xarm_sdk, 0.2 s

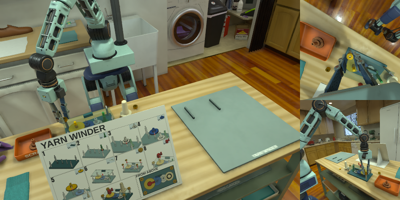R 413 -302 89, 0 0 -100, -69 72 0, 24. Base. Camera 1270 -192 740, -74 28 -61, 39 92 -6
arm.set_servo_cartesian([412.8, -301.7, 88.7, -179.9, 0.3, -136.1])
arm.set_gripper_position(145)
base.move(0.0, 0.0, 0.0)

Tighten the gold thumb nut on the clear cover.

arm.set_servo_cartesian([413.0, -300.7, 88.7, -180.2, -0.2, -163.2])
arm.set_gripper_position(86)
base.move(-0.1, 0.1, 0.0)
